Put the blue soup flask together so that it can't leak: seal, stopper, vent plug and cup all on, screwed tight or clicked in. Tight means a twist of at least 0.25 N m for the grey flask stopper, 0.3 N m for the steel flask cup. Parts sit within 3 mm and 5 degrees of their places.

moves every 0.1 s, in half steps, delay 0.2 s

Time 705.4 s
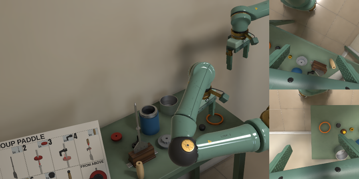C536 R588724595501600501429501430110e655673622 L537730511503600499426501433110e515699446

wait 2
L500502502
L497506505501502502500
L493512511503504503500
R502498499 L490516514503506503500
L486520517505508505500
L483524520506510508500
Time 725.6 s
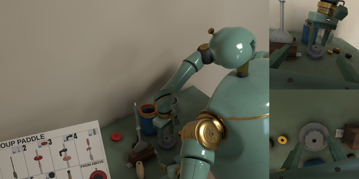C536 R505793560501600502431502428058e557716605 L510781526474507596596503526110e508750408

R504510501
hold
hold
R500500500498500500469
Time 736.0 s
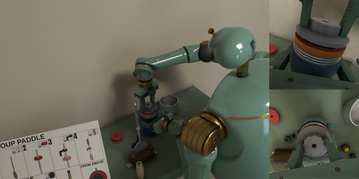C536 R488769586500600498576501565047e557713606 L485785591430513571572503570091e530786481

R500502500500596500500
R500502498500598500500
R500502498500598500500e501526494
R500502498500598500500
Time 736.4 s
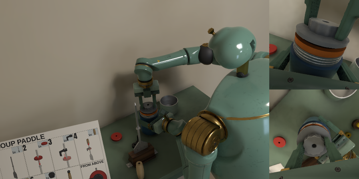C536 R487769586499600499600501502047e557715606 L485785591431513571572503570091e530786481

R500500500500598500500e500512498
R500502500500596500500e500500502
R500500500500596500500
R500500498500596500500
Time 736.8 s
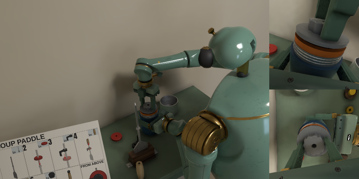C536 R487769586499600500577501437047e557719605 L485785591430512571572503570091e530785480

R500500498500596500500
R500500498500592500500
R500500498500576502500
R500500498500556502500
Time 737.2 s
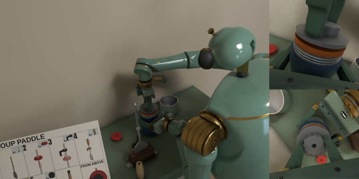C536 R486769587500600501520501402047e557721604 L485785591430512571572503570091e530786481

R502500499500532500500
R500500498
hold
hold
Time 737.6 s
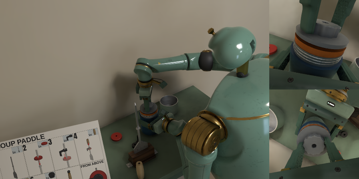C536 R486769587500600501485501401047e557723604 L485785591431512571572503570091e530786480

R500498498
R500496500500500502514
hold
R500496500500500500500
hold
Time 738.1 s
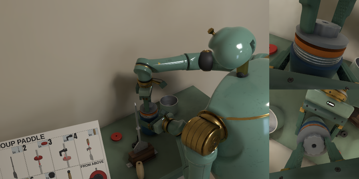C536 R486769587500600501485501401060e557723604 L485785591430512571572503570091e530786480

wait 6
R502498499
hold
hold
hold
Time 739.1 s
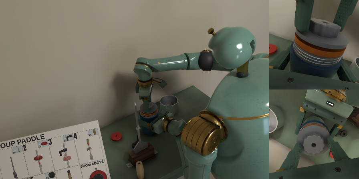C536 R486769587500600501485501401061e557723604 L485785591430512571572503570091e530786481

R500498498500472500500
R500498500500444500500
R500498500500416500500
R500498498500400500500
R502498499500392500500
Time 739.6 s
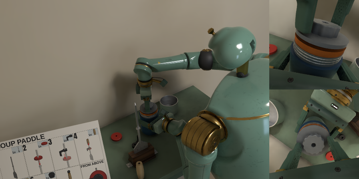C536 R486769587500600501504501400061e557721604 L485785591430512571572503570091e530786481

R502498500500390502500
R502498500500390502500
R500498500500390500500
R500498498500390500500
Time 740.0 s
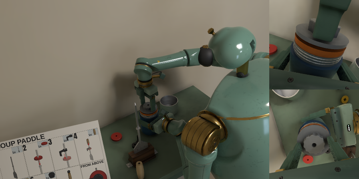C536 R486769586499600500571501430061e557717605 L485785591430512571572503570091e530786481

R500498498500390500500
R502498499500390500500
R502498499500390500500
R500498498500390500500
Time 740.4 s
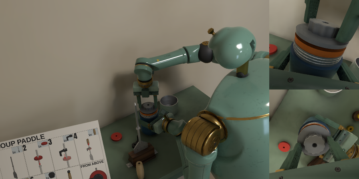C536 R487769586499600499600501502061e557713606 L485785591430512571572503570091e530786481

R500498500500390502500
R500498500500390502500
R502498500500390500500
R500498498500390500500
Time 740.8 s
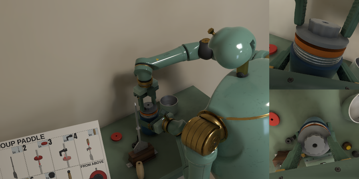C536 R488769586500600499569501573061e557709606 L485785591430512571572503570091e530786481

R500498500500390500500e499492498
R500498500500390500500
R500500498500390500500
R500498498500390502500
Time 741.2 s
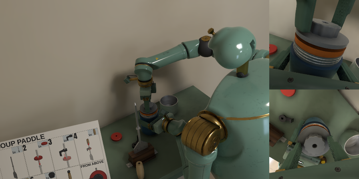C536 R488768587501600499496501600061e557706606 L485785591430512571572503570091e530785481

R500498500500388502500
R502498500500388500500
R500498498500390500500
R500496498500390500500
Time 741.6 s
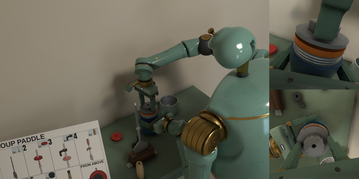C536 R488768588501600499426501567061e557703605 L485785591430512571572503570091e530785480

R500498498500390500500
R502498499500390500500
R502498499500390500500
R502498499500390500500
